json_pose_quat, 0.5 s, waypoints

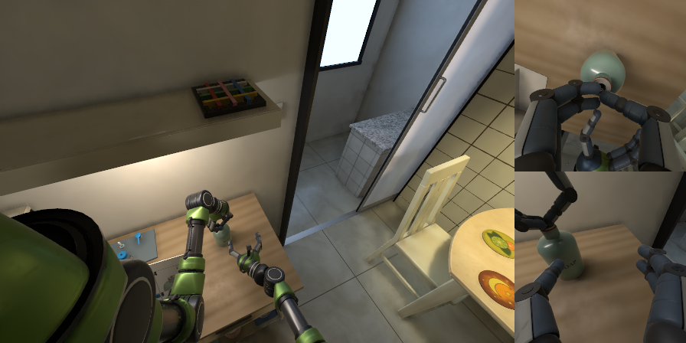R 498 243 107, 79 54 -31, 56 -83 0, 105, tips 0 -62 146, 12 61 147, -12 61 147. L 506 358 135, -6 3 -100, 86 -51 -7, 0, tips 0 8 129, 12 -8 131, -12 -7 130. Base. Camera 109 31 970, 66 25 -71, 36 -93 0
{"right": {"position": [0.498, 0.243, 0.107], "rotation": [0.173, -0.773, -0.238, -0.562], "gripper": 0.105, "thumb": [0.000, -0.062, 0.146], "index": [0.012, 0.061, 0.147], "middle": [-0.012, 0.061, 0.147]}, "left": {"position": [0.506, 0.358, 0.135], "rotation": [0.029, -0.869, -0.493, 0.018], "gripper": 0.000, "thumb": [0.000, 0.008, 0.129], "index": [0.012, -0.008, 0.131], "middle": [-0.012, -0.007, 0.130]}, "base": [0.000, 0.000, 0.000]}

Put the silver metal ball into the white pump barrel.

{"right": {"gripper": 0.106}, "left": {"gripper": 0.007, "thumb": [0.000, 0.013, 0.129], "index": [0.012, -0.013, 0.131], "middle": [-0.012, -0.012, 0.130]}}
